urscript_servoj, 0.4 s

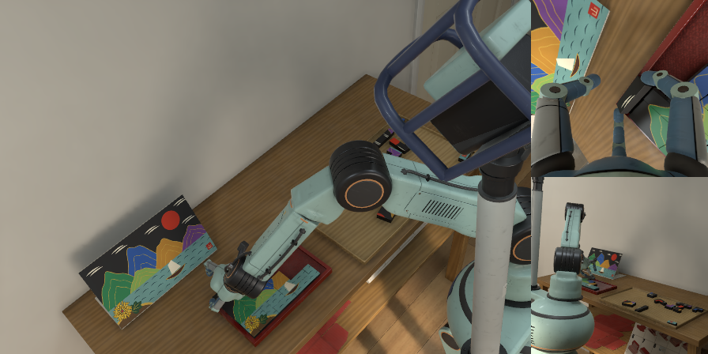R joints -50 49 88 -74 34 -70, 494 438 50, 61 1 -79, -79 0 -61, 69, tips 0 -39 146, 39 20 147, -39 21 147. Torso joints 278. Base. Camera -226 748 1221, 56 -40 -73, -69 -71 -13
servoj([-0.8680, 0.8481, 1.5289, -1.2931, 0.5935, -1.2146])
rq_move(132)
set_thumb([0.000, -0.039, 0.146])
set_index([0.039, 0.020, 0.147])
set_middle([-0.039, 0.021, 0.147])
set_torso([0.278])
set_base([0.000, 0.000, 0.0000])

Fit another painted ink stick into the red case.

servoj([-0.9064, 0.8648, 1.6039, -1.6113, 0.6858, -0.8805])
rq_move(158)
set_index([0.032, 0.019, 0.146])
set_middle([-0.033, 0.019, 0.146])
